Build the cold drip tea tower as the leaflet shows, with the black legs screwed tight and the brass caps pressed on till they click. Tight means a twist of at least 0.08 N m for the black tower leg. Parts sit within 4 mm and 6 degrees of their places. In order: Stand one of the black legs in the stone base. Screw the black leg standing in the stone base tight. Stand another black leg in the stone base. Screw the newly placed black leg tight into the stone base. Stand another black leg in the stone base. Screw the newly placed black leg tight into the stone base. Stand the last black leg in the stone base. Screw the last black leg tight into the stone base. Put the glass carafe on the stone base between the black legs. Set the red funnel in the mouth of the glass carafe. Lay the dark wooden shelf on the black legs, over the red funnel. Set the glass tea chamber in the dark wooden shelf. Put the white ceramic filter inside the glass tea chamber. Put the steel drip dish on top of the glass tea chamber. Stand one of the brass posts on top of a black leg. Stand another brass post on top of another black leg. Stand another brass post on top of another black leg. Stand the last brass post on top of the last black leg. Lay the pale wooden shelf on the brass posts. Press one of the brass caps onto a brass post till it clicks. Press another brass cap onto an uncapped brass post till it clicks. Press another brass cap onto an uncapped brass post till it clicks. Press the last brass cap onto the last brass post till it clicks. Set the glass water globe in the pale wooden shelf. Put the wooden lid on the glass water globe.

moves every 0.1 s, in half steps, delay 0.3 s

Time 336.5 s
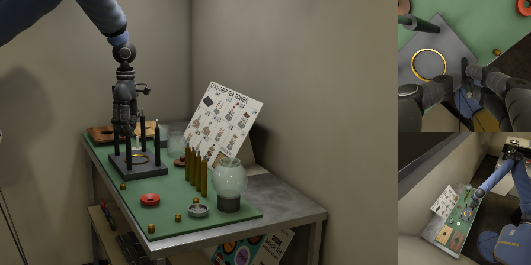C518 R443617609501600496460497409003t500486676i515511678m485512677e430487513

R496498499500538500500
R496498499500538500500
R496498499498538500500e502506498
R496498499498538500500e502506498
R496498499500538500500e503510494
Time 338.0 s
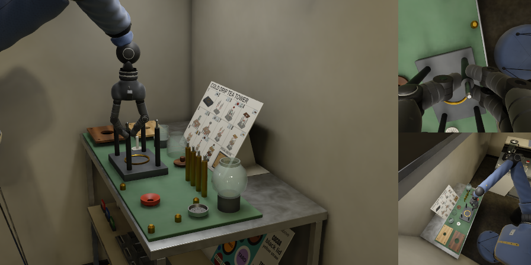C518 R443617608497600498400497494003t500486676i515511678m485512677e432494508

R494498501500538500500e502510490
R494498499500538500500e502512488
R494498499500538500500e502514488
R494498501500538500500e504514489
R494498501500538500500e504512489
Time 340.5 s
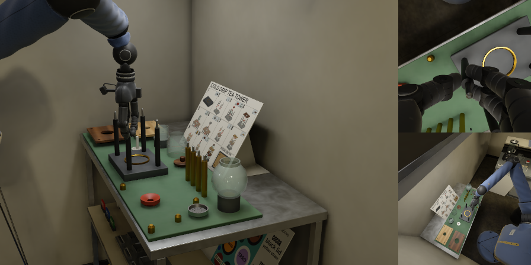C518 R442617607499600504519497598003t500486676i515510678m485512677e433502500

R495496503500536500500e501508494
R495496503500538500500e501508494
R495496503500538500500e501508494
R495496503500538500500e501508494
R495496503500536500500e501506494
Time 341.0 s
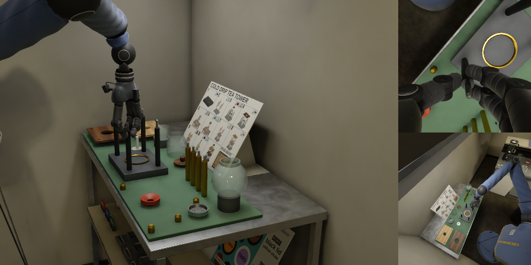C518 R442617607500600504552497585003t500486676i515511678m485512677e433503500

R495496503500522500500
hold
R498496502
hold
Rm500491497
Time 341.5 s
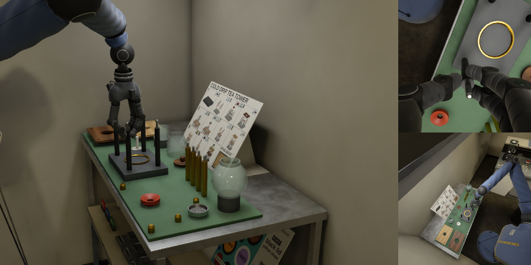C518 R442617608500600504571497570003t500486676i515511678m485512677e433504500

Rt500506497i500497498m500496498
Rt500497500i500506500m500505500
Rt500490501i500512501m500511501
Rt500489501i500513501m500511501
Ri500510501m500510501
Rt500497500i500504500m500504500
Rm500501500
R498500502i500499500m500499500
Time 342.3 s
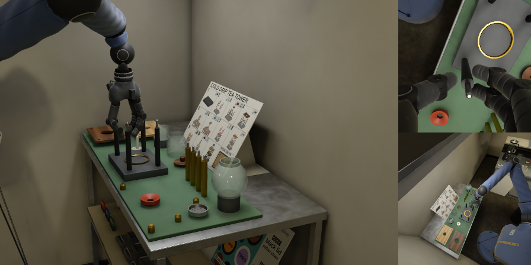C518 R442617608500600504571497570025t500475676i515523678m485523678e433504500

R495504503496500499500e502492513
R495506503492498499500e501476529
R497502504494480499500e493466525
R498500502498456500500e492476509
R500496500500432500500e494490499
R500498498500414500500e496494499
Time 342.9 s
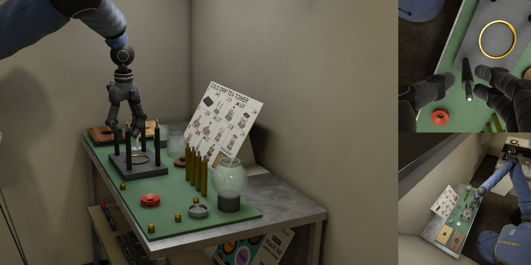C518 R442618608501600501569499572026t500475676i515524678m485524678e433499505

R502498500500404500500e496494499
R502496502500404500500e496492501
R502496502500406498500e496494501
R500498502500410498500e500498500
R500498502498410500500e505512497
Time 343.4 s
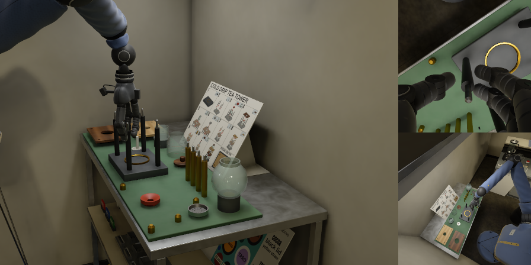C518 R442618608500600501503499600026t500475676i515523678m485524678e431495505

R500498502498406500500e504510499
R499498504500406500500
R499496506500404498500e497490504
R499498504500404498500e495488505
R499496504500404500500e495490505
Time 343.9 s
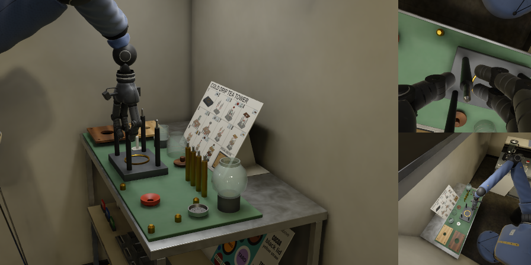C518 R443618608500600500425500567026t500475676i515523678m485524678e431495506

R497498506500404500500e497492506
R497498504500404498500e495492505
R497496504500404498500e495490505
R495496505500402500500e495490505
R495498505500404500500e497492506
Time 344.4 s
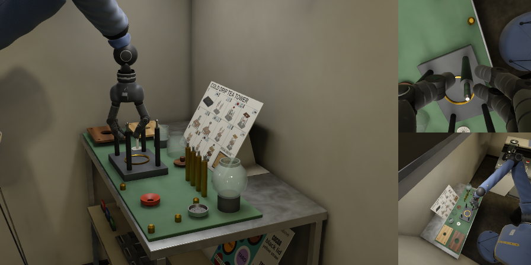C518 R443619608500600501402500482026t500475676i515523678m485524678e430491508

R495498503500404498500e495492503
R495496503500404498500e495490503
R493496503500404500500e495490505
R494498501500404500500e495490503
R494498501500404500500e493492503
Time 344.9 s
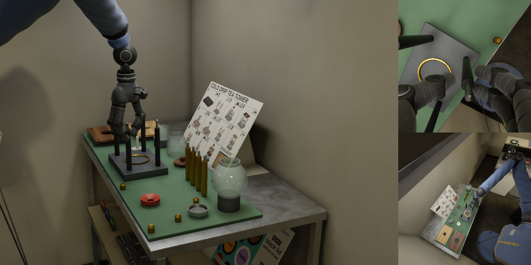C518 R443618609500600500454500411026t500475676i515523678m485524678e428487510

R494496501500404498500e493492503
R494498501500404498500e493490503
R494498499500404500500e493490503
R496498499500404500500e494492501
R496496499500404500500e494490501
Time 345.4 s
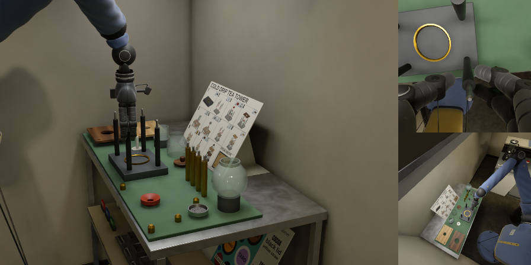C518 R442618609500600500542500409026t500475676i515523678m485524678e426483512

R496496497500414500500e494492501
R496496499500432500500
R498496500500456500500
hold
hold
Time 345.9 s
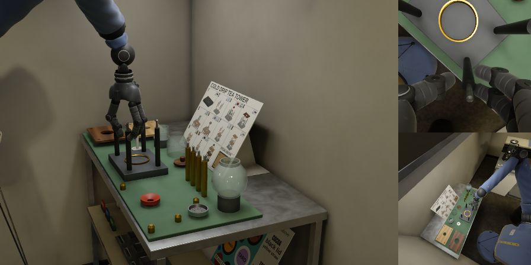C518 R442618608500600500596500472026t500475676i515523678m485524678e424479513

R498498502500500498500
hold
hold
R498498500t500504500i500494500m500495500
hold
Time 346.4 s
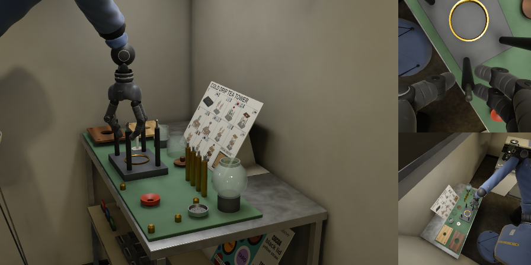C518 R442618608500600501599500485026t500475676i515523678m485524678e424479513

R498498500t500504500i500494499m500495500
Rt500504500i500494499m500495500
Rt500504500i500494500m500495500
Rt500504500m500495500
Rt500504500i500501500m500494500
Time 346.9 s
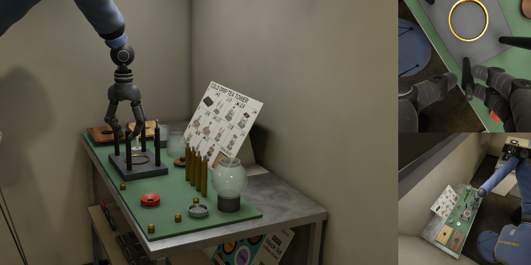C518 R442618608501600501599500485017t500479676i515518678m485519678e424479512

Rt500504500m500494500
R498498502498504500500t500504500m500499499
R498498502498520500500t500502499i500494498m500497498
R497498504500540500500t500507497i500489497m500493497e517530485
R499498504502562500500t500513494i500485495m500489496e525548474
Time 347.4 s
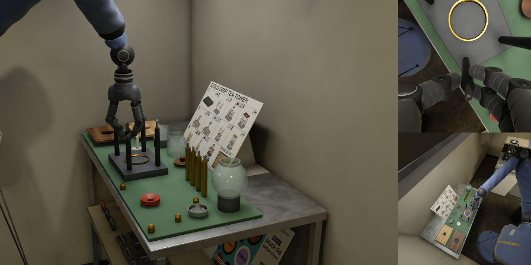C518 R442618608501600500599499484007t500484677i515516678m485512679e424479513

R500498502500578500500i500487496e520540481
R499498504500588500500t500514493i500488495m500491496e512524492
R499498504500592500500i500489496m500493497e509518494
R501498504500596500500e509518494
R502498502500596500500e509518494
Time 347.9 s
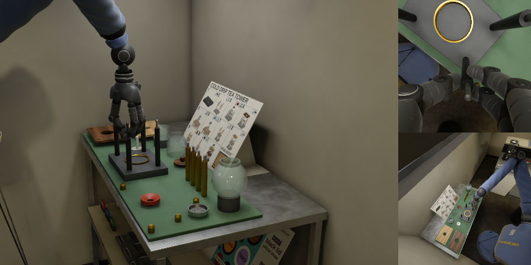C518 R442618608500600500578500437003t500485676i515512678m485509677e428486510

R502498502500598500500e508518491
R502498500500598500500e508518491
R502498500500596500500e508518489
R502498500500596500500e508518489
R502498498500598500500e506518489
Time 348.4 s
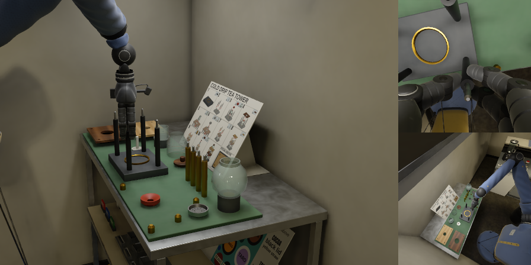C518 R442619608500600500498500400003t500486676i515512678m485509677e430490509

R502498498500598500500e506518489
R500498498500598500500e506518489
R501498496500596500500e506518489
R501498496500594500500e506516489
R499498496500592500500e499500494
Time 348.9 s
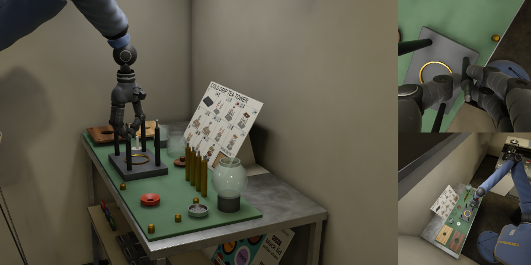C518 R443619608500600500420500440003t500486676i515512678m485509677e431494507

R499498496500590500500e497498495
R497498495500594500500e499508492
R497498495500596500500e504516489
R497498495500598500500e506518491
R494498497500596500500e506516491
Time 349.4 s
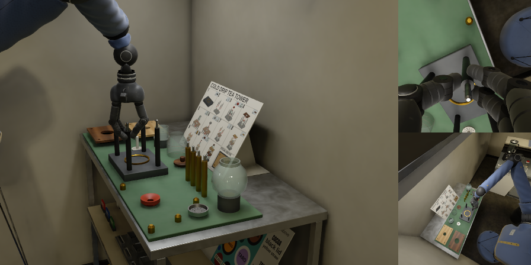C518 R443619608500600501403500524002t500486676i515512678m485509677e432495506

R494498497500596500500e503516492
R494498497498596500500e503516492
R492498499498594500500e505516495
R492498501500594500500i500487495m500492497e505514493
R494498501500592500500e505514493
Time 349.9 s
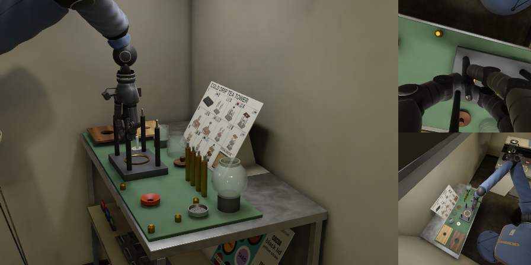C518 R443619607500600501459499591002t500486675i515513678m485510677e433498504

R494498501500592500500e505514495
R494498501500592500500e505514495
R493498503500586500500e505514497
R495498503500570502500e505512497
R495498503500550502500
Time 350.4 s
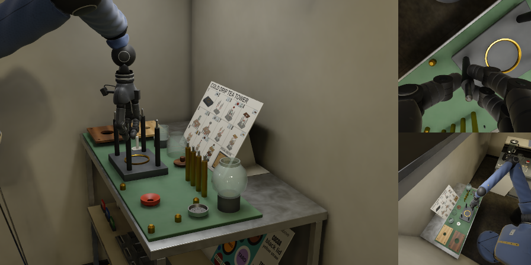C518 R442619607501600501545499589002t500486675i515513678m485510677e434501503

R496498501500526500500
hold
hold
R498498502t500512495i500489496m500493498
Rt500505498i500495498m500497499
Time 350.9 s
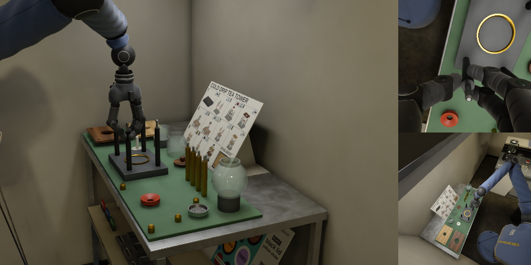C518 R442619607500600501581499559002t500486675i515513678m485510677e434503503

Rt500499500i500501500m500501500
Rt500498500i500502500m500502500
Rt500497500i500503500m500503500
Rt500496500i500504500m500504500
Rt500492500i500509500m500513500
Ri500510500m500514501
Rt500495501i500507500
Ri500502500m500504501
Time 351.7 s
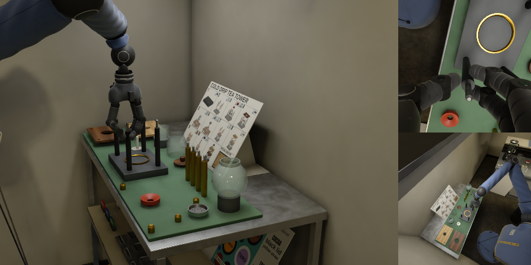C518 R442619607500600501581499559011t500482676i515517678m485513677e434503503

Rm500499500
R497498504498500500500e497494504
Ri500499500m500499500e494482509
R495496503498484500500e490470510
R498496502500464500500e489474506
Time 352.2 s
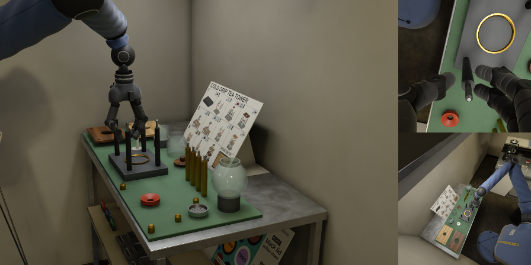C518 R442619607500600500581500559026t500475677i515524678m485524678e434502504

R500496500500442500500e492486501
R500498498500422500500e496494497
R500498500500410500500e496494499
R500496502500406500500e496494499
R500496502500408500500e496494501
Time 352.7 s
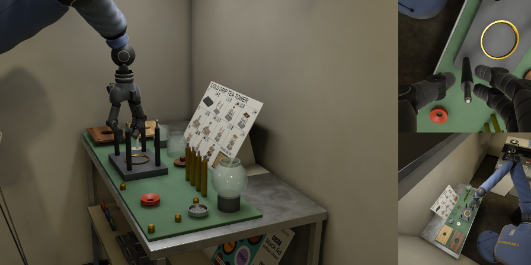C518 R442619608500600499557500582026t500475677i515524678m485524678e432495506

R500498500500410500500e503508496
R502498500500410500500e505514495
R502498502500410500500e502504498
R499498504498408500500e497494504
R499498504498406500500e497492506
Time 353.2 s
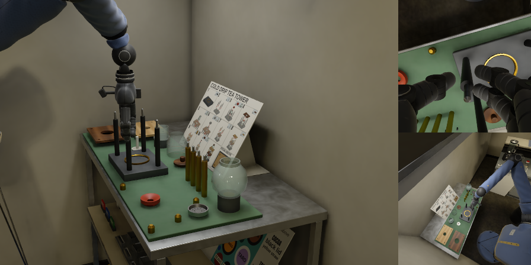C518 R442619607500600500475500597026t500475677i515524678m485524678e431495506

R499496504500404500500e495492503
R499496504500404500500e495490503
R499498504500404500500e497490506
R499496506500404500500e497490506
R497496506500402500500e497490506
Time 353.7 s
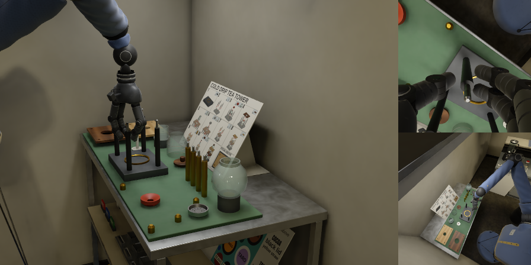C518 R443619608500600500409500541026t500475677i515524678m485524678e430492508

R495498505500402500500e495492505
R495498503500404500500e495492505
R495498503500404500500e495490505
R495496505500402500500e495490505
R495498503500404500500e495490505
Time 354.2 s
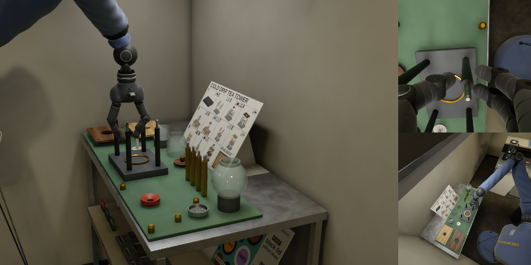C518 R443619608500600500412500453026t500475677i515524678m485524678e429488510

R496498501500404500500e495490503
R493496503500402500500e493490503
R493496503500402500500e493490503
R494496501500404500500e493490503
R494498499500404500500e493490503
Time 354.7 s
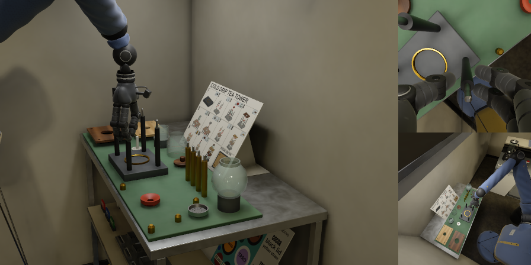C518 R443619609500600499484499401026t500475677i515524678m485524678e427484513

R494498499500402500500e493490503
R496498499500402500500e493490503
R496496499500404502500e493490503
R496498499500410502500e498500498
R496498499500428500500e504510491
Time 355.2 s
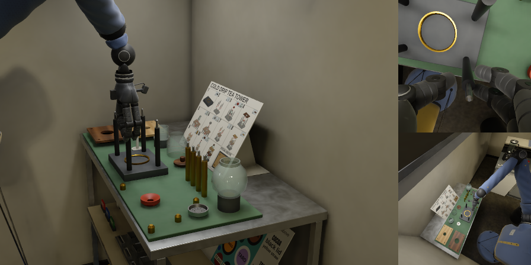C518 R442619608500600499569499427026t500475677i515524678m485524678e425479514

R496498499500450500500e505510493
R498496500500474500500e503506496
hold
hold
R500498502t500502500i500498500m500498500
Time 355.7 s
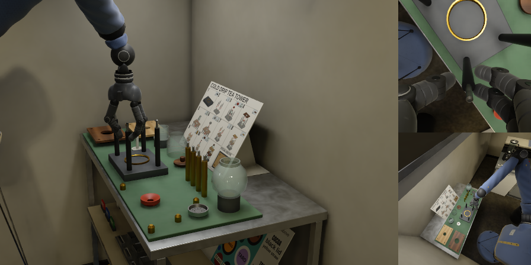C518 R442619608500600499599500485026t500475677i515524678m485524678e424479514

Rt500505500i500495500m500495500
Rt500505500i500495500m500495500
Rt500505500i500495500m500495500
Rt500505500i500495500m500495500
Rt500505500i500495500m500495500
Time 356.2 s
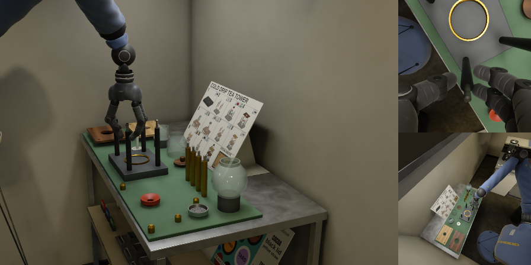C518 R442619608500600500599500486018t500479677i515520678m485520678e424479514

Rt500505500i500495500m500495500
Rt500501500i500495500m500495500
R498498502500504500500i500498500m500499500
R497498504500520500500t500507497i500496498m500496498
R497498504500542500500t500513494i500492496m500492496
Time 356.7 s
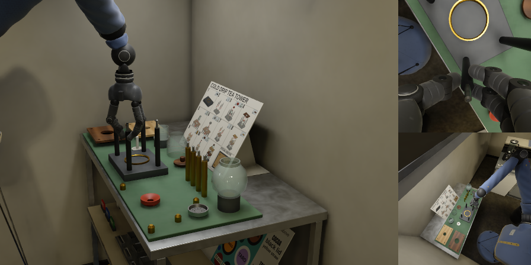C518 R442619608500600500599500486007t500484677i515514679m485514679e424479514

R499498504498568498500t500517493i500489495m500488495
R499498504498588498500e509514498
R501496504500594500500e507514493
R501496504500596500500e508518489
R502496502500598498500e510518492
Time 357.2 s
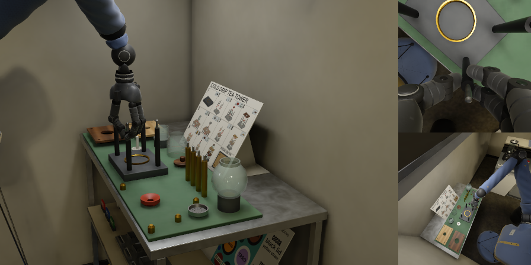C518 R442619609500600499581499442003t500486676i515512677m485513678e426482514

R502496502500598498500e510518490
R502496502500596498500e510518490
R502496502500598498500e508518491
R502496500500598500500e508518491
R502496500500596500500e508518491
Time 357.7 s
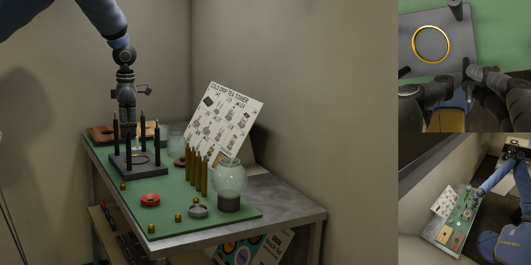C518 R443619609500600499503499400003t500487676i515512677m485513678e428486512

R500496500500596500500e508518491
R500496500500598498500e508518489
R500496500500598498500e508520489
R498498500500596500500e508518491
R498496500500596500500e506518491
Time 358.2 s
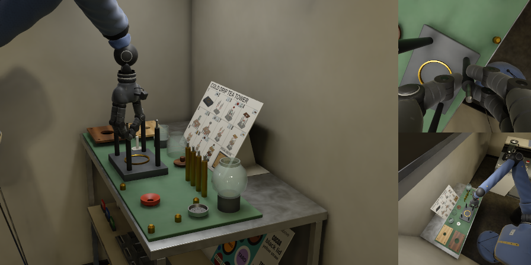C518 R443619608500600500422500437003t500487676i515512677m485513678e430490510

R498496500500596500500e506518491
R496496499500598500500e506518491
R496496499500598500500e506518491
R496496501500596498500e506518491
R496496501498596498500e505516493
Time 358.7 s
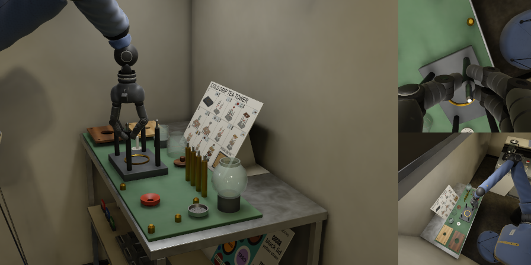C518 R443619608500600500403500523003t500487676i515512677m485513678e431493507

R496496501500598500500e505516493
R495496503500598500500e506516491
R495498503500596500500e505516493
R495498503500592498500e505516493
R495498503500592498500e505516493
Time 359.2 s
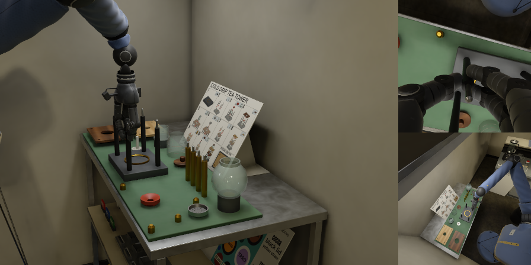C518 R443619607500600500459500591003t500487676i515511677m485513678e433497506

R495498505500594500500e505514495
R497498506500592500500e505514495
R497498506500592500500e507514495
R497498506500580498500e505514495
R497498506500562498500e505512495
